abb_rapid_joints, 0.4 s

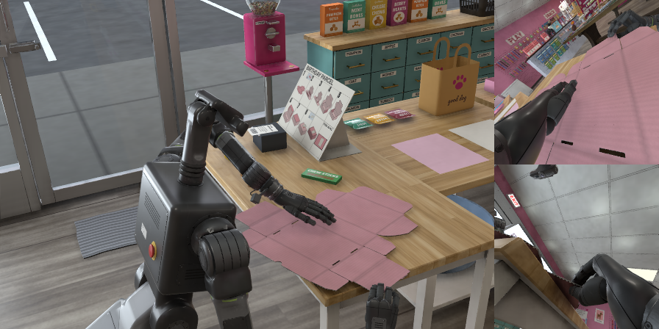R joints 12 16 21 89 142 -74 -99, 479 -270 767, 63 78 -3, 2 3 100, 0, tips 16 41 124, 20 54 125, 5 53 125, -12 50 121, -28 51 109. L joints 113 54 -113 136 35 -45 67, 448 88 761, 16 -13 -98, -75 63 -21, 29, tips 56 -104 74, 27 -143 96, 4 -153 102, -17 -145 97, -40 -123 85. Torso joints 129. Base. Camera -249 -1216 1738, 33 83 -45, 92 -40 -5
T_ROB_R: MoveAbsJ [11.7,16.1,21.3,88.9,142.3,-74.1,-99.3], vmax, fine, tool0;
T_ROB_R: g_MoveTo 0.0;
T_ROB_R: Set_thumb [15.9,40.5,124.2];
T_ROB_R: Set_index [19.5,53.6,125.1];
T_ROB_R: Set_middle [5.2,52.9,124.9];
T_ROB_R: Set_ring [-12.3,49.9,121.1];
T_ROB_R: Set_little [-28.1,51.2,109.2];
T_ROB_L: MoveAbsJ [112.6,53.8,-113.2,135.9,35.3,-45.0,67.2], vmax, fine, tool0;
T_ROB_L: g_MoveTo 29.3;
T_ROB_L: Set_thumb [55.6,-103.7,74.2];
T_ROB_L: Set_index [27.0,-143.1,96.4];
T_ROB_L: Set_middle [4.4,-153.0,101.8];
T_ROB_L: Set_ring [-17.3,-144.5,97.2];
T_ROB_L: Set_little [-40.3,-123.0,85.0];
Set_torso [128.8];
Set_base [0.0,0.0,0.0];

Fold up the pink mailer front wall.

T_ROB_R: MoveAbsJ [11.8,16.0,21.2,88.3,142.3,-74.6,-99.5], vmax, fine, tool0;
T_ROB_R: g_MoveTo 3.4;
T_ROB_R: Set_thumb [15.6,37.6,124.2];
T_ROB_R: Set_index [19.5,57.2,124.7];
T_ROB_R: Set_middle [5.2,56.7,124.6];
T_ROB_R: Set_ring [-12.3,53.8,121.1];
T_ROB_R: Set_little [-28.1,55.1,109.1];
T_ROB_L: g_MoveTo 29.8;
T_ROB_L: Set_thumb [55.6,-103.7,74.3];
T_ROB_L: Set_index [27.0,-143.2,96.3];
T_ROB_L: Set_middle [4.4,-153.0,101.7];
T_ROB_L: Set_ring [-17.4,-144.6,97.0];
Set_base [0.1,0.0,0.0];
